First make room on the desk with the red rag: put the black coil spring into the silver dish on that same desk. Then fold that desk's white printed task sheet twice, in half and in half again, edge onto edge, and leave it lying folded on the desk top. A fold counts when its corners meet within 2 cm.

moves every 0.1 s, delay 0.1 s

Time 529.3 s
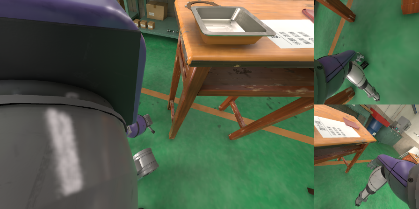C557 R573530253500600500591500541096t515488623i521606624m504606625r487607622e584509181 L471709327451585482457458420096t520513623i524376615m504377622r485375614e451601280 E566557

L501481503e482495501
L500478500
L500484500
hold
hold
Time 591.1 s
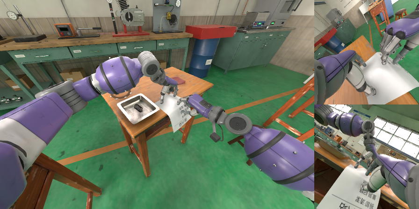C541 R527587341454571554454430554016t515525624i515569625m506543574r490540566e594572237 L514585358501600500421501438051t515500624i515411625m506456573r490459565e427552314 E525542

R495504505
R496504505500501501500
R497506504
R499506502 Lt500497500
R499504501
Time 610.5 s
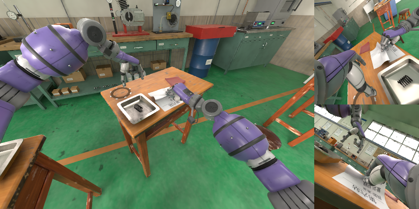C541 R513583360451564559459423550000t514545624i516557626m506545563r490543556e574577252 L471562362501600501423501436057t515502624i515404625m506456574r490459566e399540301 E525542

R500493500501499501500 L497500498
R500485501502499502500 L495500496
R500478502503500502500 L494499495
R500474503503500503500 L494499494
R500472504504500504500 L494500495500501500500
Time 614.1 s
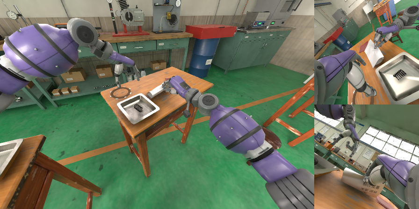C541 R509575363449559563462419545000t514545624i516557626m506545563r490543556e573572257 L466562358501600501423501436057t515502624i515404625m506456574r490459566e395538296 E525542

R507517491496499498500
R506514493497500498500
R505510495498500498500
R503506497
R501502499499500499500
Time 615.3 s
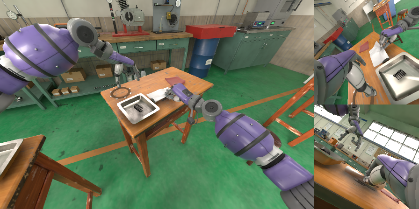C541 R512583358451564559459423549000t514545623i516558626m507545564r490542557e579572253 L466562358501600501423501436057t515502624i515404625m506456574r490459566e395538296 E525542

Rt501479501i499512500m500499505r500498508
Rt500481501i499513501
Rt500492500i500505500m500500502
Rt500494501
Rt500494501
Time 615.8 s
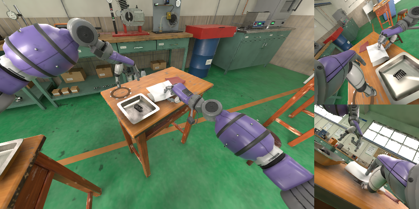C541 R512582359451564559459423549014t515528623i515569625m507544571r490540566e579572253 L466562358501600501423501436057t515502624i515404625m506456574r490459566e395538296 E525542

Rm500500502
R500501499t500496501
R503500497t500503500i500495499r500500499
R505498494t500509499i501490498m500500497r500500497e511493496
R506495492498500499500t501514497i502486497e517482498
R507492491496500497500t499495501i499504501m500500502r500500501
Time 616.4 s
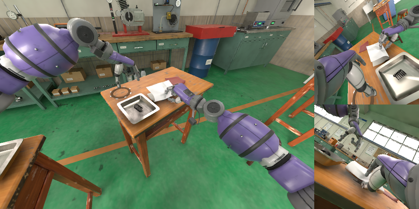C541 R513582357451565559459424550005t515533623i516562624m507544572r490540564e581570253 L466562358501600501423501436057t515502624i515404625m506456574r490459566e395538296 E525542

R509490490493500494500t499490502m499500502
R513489490491500492500m499500502 L501501499
R520488492489500491500m500500501r500500501 L504502499
R526489495487500490500m500500501 L508503498
R530490497486500489500 L513505497
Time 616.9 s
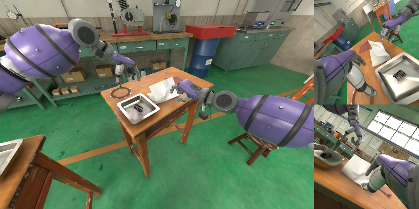C541 R521577352460578548450437560015t515526624i515568625m506544574r490540566e593544255 L467562358501600501423501436057t515502624i515404625m506456574r490459566e395538296 E525542

R532490498485500488500 L516506496
R532490498485500488500 L519507496
R532491499486500488500 L520508495e506502506
R531491499486499488500 L521508495
R529492499487499489500e492478504 L520507495
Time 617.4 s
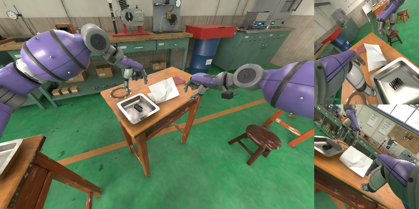C541 R538573350478594526441465573016t515526624i515568625m506544574r490540566e594525254 L476566355501600501423501436057t515502624i515404625m506456574r490459566e398540299 E525542

R525492500489500490500e491480504 L519507496
R521494500490500491500 L518507496
R518495500492500493500 L515506496
R514496500494500495500 L511504497
R508497500
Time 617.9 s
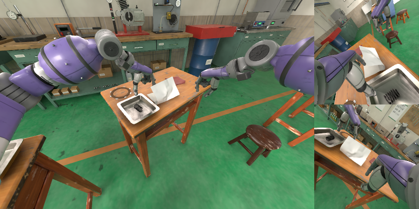C541 R550570349492599509437488576016t515526624i515568625m506544574r490540566e590518257 L485569353501600501423501436057t515502624i515404625m506456574r490459566e403542303 E525542

R502499500499500498500 L502500500
hold
hold
L499490501
L500479504500501500500
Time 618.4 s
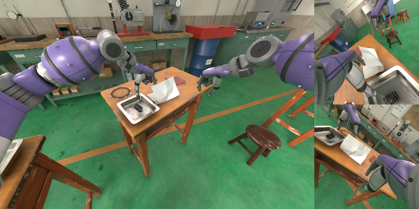C541 R552569349495600507436491577016t515526624i515568625m506544574r490540566e589517257 L486569353501600501423501436057t515502624i515404625m506456574r490459566e404542304 E525542

L507474509500503499500
L517478513500505500500
L527487517500506500500
L533495517500506500500
L535502512500506500500
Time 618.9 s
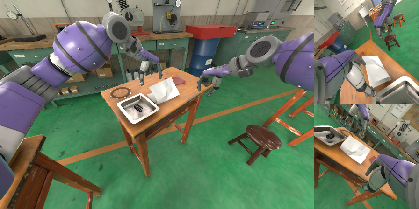C541 R552569349495600507436491577016t515526624i515568625m506544574r490540566e589517257 L494559359501600500418501442057t515502624i515404625m506456574r490459566e413541310 E525542

L533505505500505500500
L528507499501504500500
L521507496501503500500
L511505497
hold
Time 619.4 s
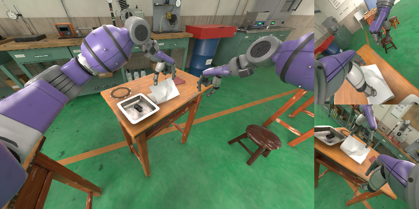C541 R552569349495600507436491577016t515526624i515568625m506544574r490540566e589517257 L508562360501600500414501449057t515502624i515404625m506456574r490459566e426542316 E525542

hold
hold
hold
Lt500497500i506500500
hold
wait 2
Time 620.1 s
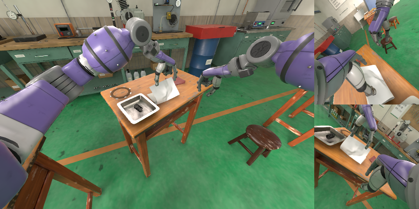C541 R552569349495600507436491577016t515526624i515568625m506544574r490540566e589517257 L509562360501600501414501449054t515500624i520405625m506456574r490459566e427543316 E525542

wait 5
L501504499500495500500
L501508499500490500500
L500510498500487500500
L500510498500487500500
L500511499500488500500
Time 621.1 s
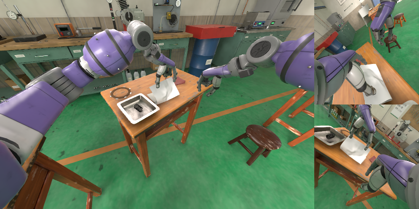C541 R552569349495600507436491577016t515526624i515568625m506544574r490540566e589517257 L509564360501600501421501439054t515499624i521404625m506456574r490459566e426544315 E525542

L500511500500490500500e498502499
L498512502500493500500e496502498
L497514505e496503498
L497514507500502500500
L497514508500505500500
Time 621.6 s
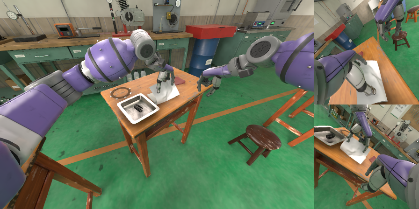C541 R552569349495600507436491577016t515526624i515568625m506544574r490540566e589517257 L508571360501600501431501428054t515499624i521404625m506456574r490459566e425546315 E525542

L496513509500505500500
L496513510500506500500
L496513510500506500500
L497513509500507500500
L498513508500507500500
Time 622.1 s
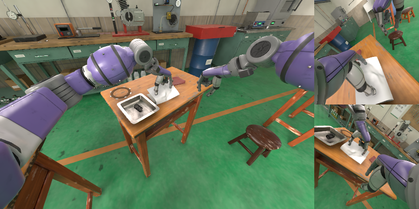C541 R552569349495600507436491577016t515526624i515568625m506544574r490540566e589517257 L506577365501600500424501435054t515499624i521404625m506456574r490459566e424548314 E525542

L498512507500507500500
L499511505500505500500
L499509504500504500500
L500505502
L500502501500501500500
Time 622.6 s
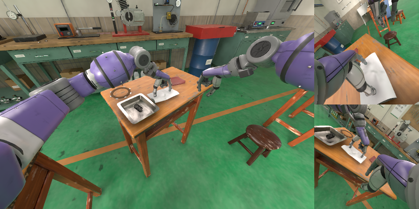C541 R552569349495600507436491577016t515526624i515568625m506544574r490540566e589517257 L506583368501600500418501443054t515499624i521404625m506456574r490459566e425550314 E525542

hold
hold
Rt499492500i504509500m500495500r500497502
Rt497477500i504514502m500499505r499501507
Rt497479501i505515501m499503508r499501508
Rt498484501i503512501m499503508r499502508
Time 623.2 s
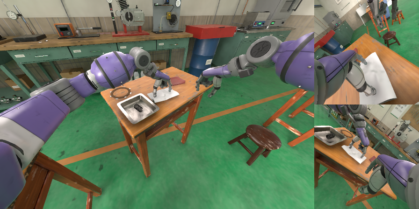C541 R552569349495600507436491577034t513511625i518579627m506541577r490539571e589517257 L506584369501600500417501444054t515499624i521404625m506456574r490459566e425550314 E525542

Rt498489500i501510500m499504508r499503508
Rt498489498i500507500m500504508r499503508
Ri500506499m500505508r500504508
Ri500506500m500506508r500505508
Rm500506508r500505508
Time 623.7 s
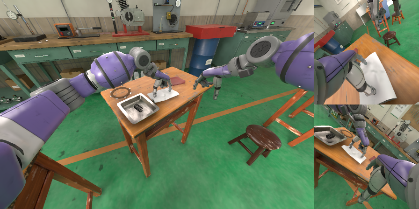C541 R552569349495600507436491577063t510493624i520593626m505548591r489544584e589517257 L506584369501600500417501444054t515499624i521404625m506456574r490459566e425550314 E525542

Rt500499500i500504500m500507508r500506508
Ri500506498m500508507r500507507
Rm500508507r500507507
R499500499m500509507r500508507
R490502496501502502500m500509506r500508506 L500501500
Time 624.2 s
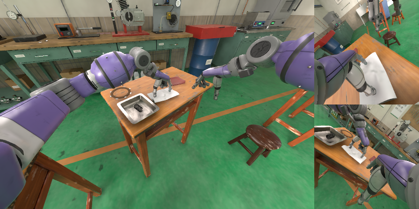C541 R552569349495600507436491577073t509492624i520599626m505560603r488554596e589517257 L505584369501600500417501444054t515499624i521404625m506456574r490459566e425550314 E525542

R479504493502503504500m499510506r500509506 L500503500
R470506489503504505500i501505499m499511505r500510505 L500504500
R465507487504506505500m500511504r500510505e501484495 L500504500e500500500
R462508486505506506500i500503499m500511504r500509504e495476496 L500503500
R461508487505506506500m500508503r500507504e488474501
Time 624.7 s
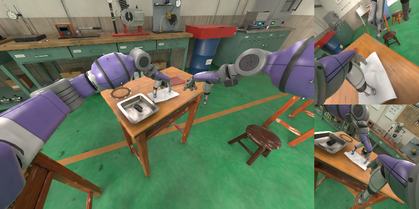C541 R538572344488598513443483581083t509492624i521603625m505577612r488569606e590513255 L506585369501600500417501444054t515500624i521405625m506456574r490459566e425551314 E525542

R463508488504506506500m500506503r500505503e476465505 L500503500
R462508487504505506500m500504503r500503503e451447511
R462507486504504507500m500503503r500503503e432444512
R467506489504506506500m500503503r500503503e440463510
R469508494503505505500m500504503r500503503e459487510
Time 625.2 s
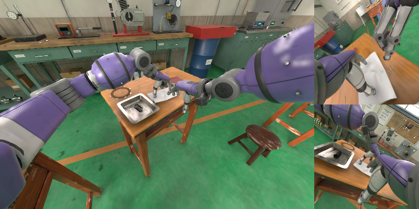C541 R518576338479595522453470583088t509492624i521603625m504586617r488577611e571491259 L506585369501600500417501444054t515499624i521405625m506456574r490459566e426551314 E525542

R470511503503504502500m500504503r500503503e472503513
R472512509501502501500m500504502r500504503e481511514
R477510512m500504502r500504502e487513513
R487506510m500504502r500504502e493511509
R495503505m500504502r500504502e497505504
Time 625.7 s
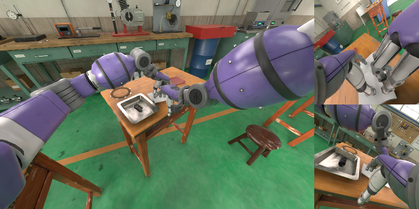C541 R504581341476594525459467585091t509492624i521603625m504593622r489583615e556491265 L506585369501600500417501444054t515500624i521405625m506456574r490459566e426551314 E525542

Rm500504502r500504502e499501501
Rm500504502r499504502
R500500500t500499500m500504501r499504502
Rt498489496m500505501r500504502
Rt498482492r500504501
Rt498484493r500504501
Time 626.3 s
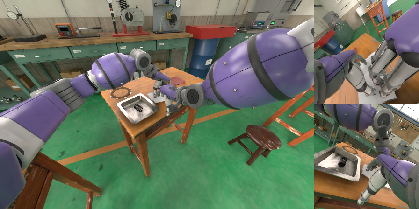C541 R504581341476594525459467585096t509489623i521603625m504600625r488590619e555493266 L506585369501600500417501444054t515500624i521405625m506456574r490459566e426551314 E525542

Rr500504501
Rr500504501
Rr500504501
Rr500504501
Rr500504501
Rr500504500
hold
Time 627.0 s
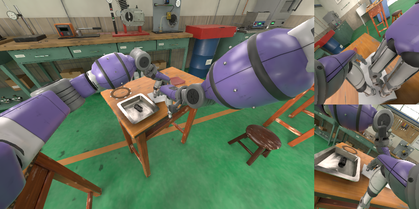C541 R504581341476594526459467585096t507476617i521603625m504602625r488601622e556493266 L506585369501600500417501444054t515500624i521405625m506456574r490459566e426551314 E525542

Rr500502500
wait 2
R500503500
R501507501500499501500e510510503
R502510501500498501500e516516504
R503510501500498501500
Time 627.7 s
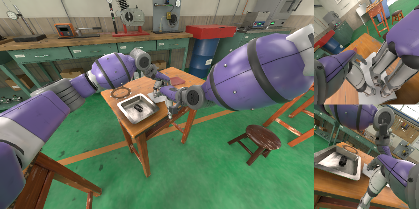C541 R504583341475594525458466584096t507475617i521603625m504602625r488603622e557494266 L506585369501600500417501444054t515500624i521405625m506456574r490459566e426551314 E525542

R501510501500498501500
R500510500
R501510499e510512502
R502509498e511511501
R503507496e507506500
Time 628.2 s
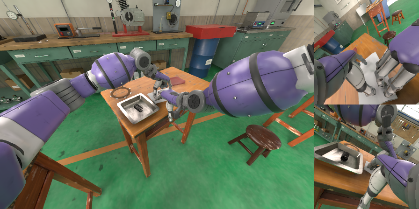C541 R504588341474593525457466583096t507475617i521603625m504602625r488603622e562501268 L506585369501600500417501444054t515500624i521405625m506456574r490459566e426551314 E525542

R504504494e504501499
R503504494e505500498
R502505496e502502500
R501505498e500503501
R500503499500499500500e501501500
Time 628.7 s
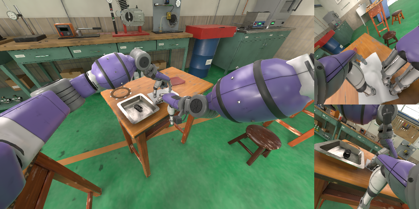C541 R506590339474593525457465583096t507475617i521603625m504604625r488603622e565503268 L506585369501600500417501444054t514500624i521405625m506456574r490459566e425551314 E525542

Re499501501
R500502500
R500502500
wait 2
R500504500
R500508500
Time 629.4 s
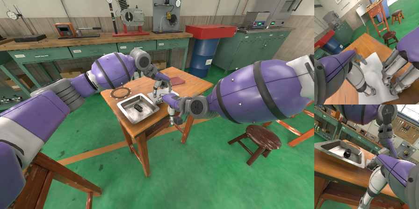C541 R506590339473593526456465583096t507475617i521603625m504605624r488603622e565503268 L506585369501600500417501444054t514500624i521405625m506456574r490459566e426551314 E525542

R500509500
Rm499496502
R500503500m499493503
R500494500m499492504
R506490504m499492503
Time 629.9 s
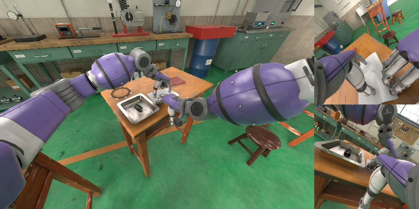C541 R506591339473592527456463582096t507475616i521603625m504605625r488604622e566504268 L506585369501600500417501444054t514500624i521405625m506456574r490459566e426551314 E525542

R515489509m500498500
R523494513m500503498
R525499513
R520506510
R509512505
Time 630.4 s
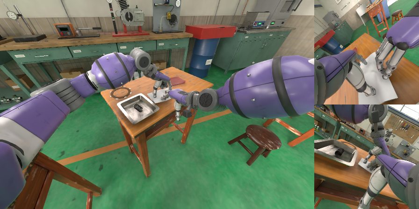C541 R514587343474593525456465583096t507474616i521603625m504602626r488603622e573505265 L506585369501600500417501444054t514500624i521405625m506456574r490459566e426551314 E525542

R502514502
R500511501
R500510499m500499501
Rm500497502
R499503499m499494503
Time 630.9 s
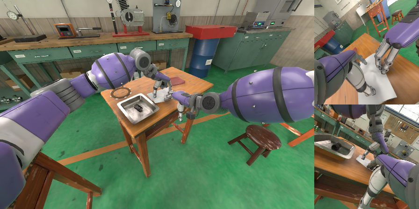C541 R516591345473592527456463582096t507474616i521603625m504605624r488603622e575510266 L506585369501600500417501444054t514500624i521405625m506456574r490459566e425551314 E525542

R499495500m499492503
R505490504m499491503
R515490509m500497500
R523493512m500503498
R524500513
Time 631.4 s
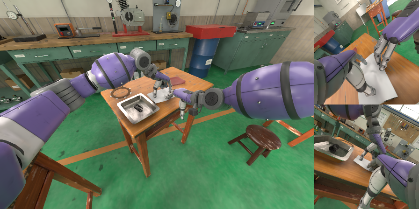C541 R519588346474593525456465583096t507474616i521603625m503598627r488603622e577509264 L506585369501600500417501444054t514500624i521405625m506456574r490459566e426551314 E525542

R519506510m501503499
R509512505
R502513501
R499511500
R500510499m499499501
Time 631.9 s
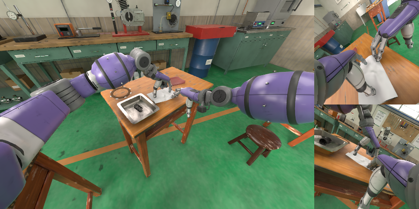C541 R527590350474593526456465583096t507474616i521603625m505603625r488603622e583518263 L506585369501600500417501444054t514500624i521405625m506456574r490459566e426551314 E525542

R499509499m498497502
Rm498494503
Rm497491503
hold
Rm498489502
Rm498487502
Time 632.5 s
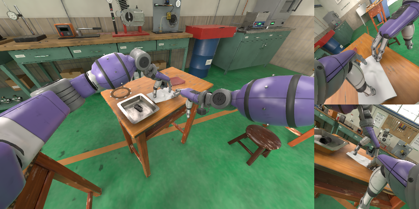C541 R526591350473592528456462582096t507474616i521603625m503605625r488603622e584519263 L506585369501600500417501444054t514500624i521404625m506456574r490459566e426551314 E525542

R501501498m499486502
R503490497m500486501
R510479494496500498500
R520470492496499497500m501502499
R531472490496497496500m501510499
R541480489496496494500
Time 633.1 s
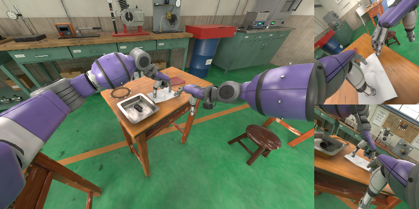C541 R530583347475594524455467583096t507474616i521603625m503592626r488603622e586513259 L506585369501600500417501444054t514500624i521405625m506456574r490459566e426551314 E525542

R545487488496495493500m500505499
R547488489495495493500m500502500
R546489489495495494500e517504482
R546488489495495494500e512500485
R545488488496495493500e510498486
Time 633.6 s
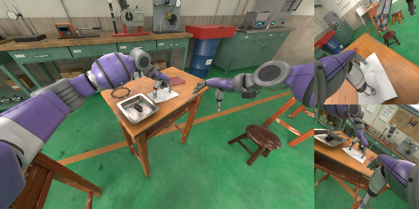C541 R554575341484598515445478581096t507474616i521603625m504602625r488603622e598514247 L506585369501600500417501444055t514500624i521405625m506456574r490459566e425551314 E525542

R542489489496495493500e508500489
R536491491496496494500e505500493
R529493493497497496500e502498497
R518496496498498498500e501498497
R508498498
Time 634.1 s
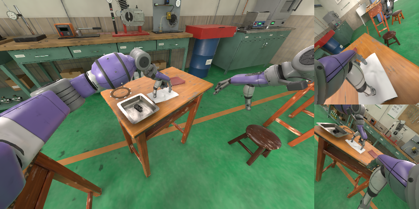C541 R574570335493599508437489577096t507474616i521603625m504602625r488603622e601514242 L506585369501600500417501444055t514500624i521405625m506456574r490459566e425551314 E525542

hold
hold
Rt503504502i499500500m500495500r500495500
Rt508514507i495503499m501451479r501451486
Rm502443454r502437453
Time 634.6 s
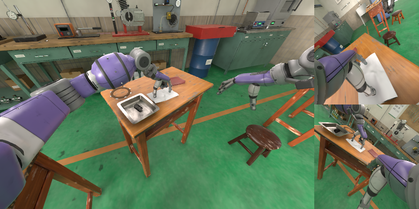C541 R576569335494600507437491577096t509476617i520603625m504597625r488598622e602514242 L506585369501600500417501444055t514500624i521405625m506456574r490459566e426551314 E525542

Rm502459456r502454446
hold
Rm500498493
Rm500499494r500500496
hold
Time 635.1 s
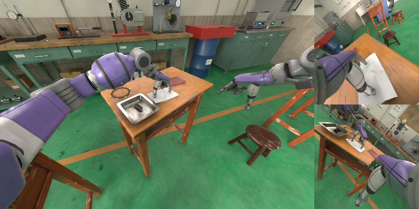C541 R576569335494600507437491577072t515488623i516604624m506544579r490540567e602514242 L506585369501600500417501444054t514500624i521405625m506456574r490459566e426551314 E525542

Rr500500499
Rm500500499
hold
L499504500
L500504499500497500500
L501505498500492500500
L503505497500487500500
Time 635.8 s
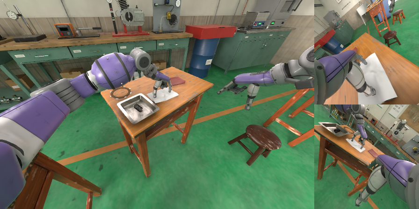C541 R576569335494600507437491577071t515488623i516604624m506543574r490540566e602514242 L506585369501600500419501442054t513500624i521405625m506456574r490459566e425551314 E525542

L504505497500484500500
L505505497500481500500t503500501
L505505496500480500500
L506505496500480500500t503499501
L506505496500480500500
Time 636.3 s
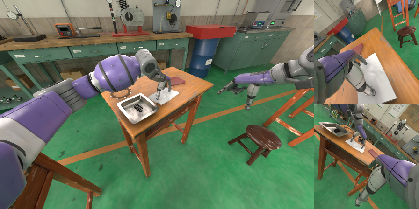C541 R576569335494600507437491577071t515488623i516604624m506543574r490540566e602514242 L508585367501600500440501420055t512501624i521405625m506456574r490459566e427552314 E525542

L506505496500480500500
L506505496500479500500
L506505496500479500500
L505505496500479500500
L505505496501479501500
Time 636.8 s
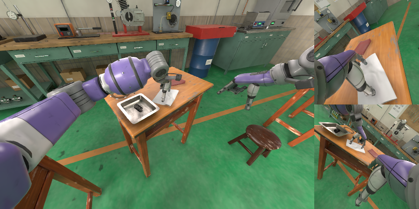C541 R576569335494600507437491577071t515488623i516604624m506543574r490540566e602514242 L511585365501600500472500404054t512500624i521405625m506456574r490459566e433553315 E525542

L506505496501480501500
L506505496500480500500
L506505496500479500500t505499500
L505505496501479500500t504500500
L505505496501480501500
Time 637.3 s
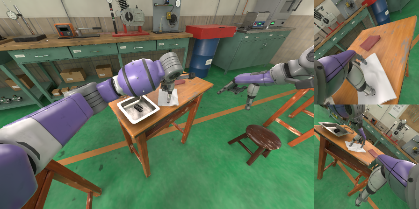C541 R576569335494600507437491577071t515488623i516604624m506543574r490540566e602514242 L513585364501600500507500400054t513499624i521404625m506456574r490459566e443555316 E525542

L506504496500479501500
R500501501 L507504496500479501500
L506505496501480501500
L505505496501480500500
L506505496500479500500
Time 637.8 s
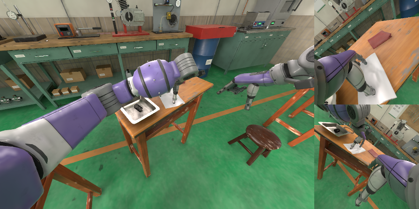C541 R576569335494600507437491577071t515488623i516604624m506543574r490540566e602514242 L516585362500600500541500409054t513499624i521404625m506456574r490459566e455556317 E525542

L506504495500479501500
L507504494500481501500
L507504493501483501500
L510504490500489501500
L512504487
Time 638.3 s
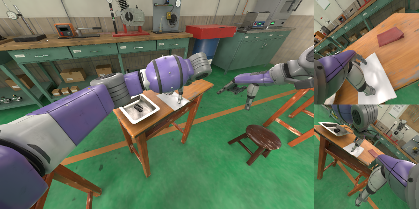C541 R576569335494600507437491577071t515488623i516604624m506543574r490540566e602514242 L519585359500600501568500427053t513499624i521404625m506456574r490459566e464547318 E525542

L510504488t502502500
hold
L502504498
Lt500501500
L501503499500500500500e500495501
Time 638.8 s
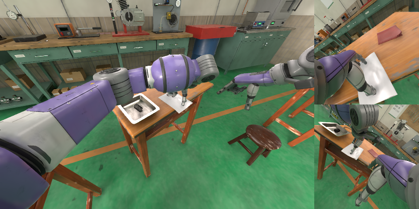C541 R576569335494600507437491577071t515488623i516604624m506543574r490540566e602514242 L522586355500600501570501428055t515500624i521402625m506456574r490459566e468543318 E525542

Ri499499500 L500503500
Rt500506501i499494501 L500500500500502500500
Rt500511502i500489501 L500494500499506500500e495492502
Rt500512501i500491500 L498487501499510500500e487484503
Rt500512500i500494499 L496479502500514500500e481477504
